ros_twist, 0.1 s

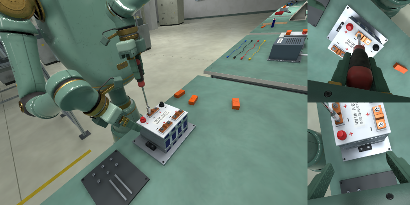R 346 -170 199, 1 50 -86, 100 -1 0, 94. L 298 -37 312, 8 0 -100, -42 91 -4, 29. Base. Camera 680 -335 504, -61 55 -57, 73 66 -15

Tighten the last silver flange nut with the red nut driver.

right_twist: {linear: {x: 0.000, y: 0.000, z: 0.000}, angular: {x: 0.00, y: 0.00, z: 0.00}}
right_gripper: {position: 0.094}
left_twist: {linear: {x: -0.007, y: -0.007, z: -0.002}, angular: {x: -0.08, y: -0.01, z: 2.00}}
left_gripper: {position: 0.020}
cmd_vel: {linear: {x: 0.000, y: 0.000}, angular: {z: 0.00}}
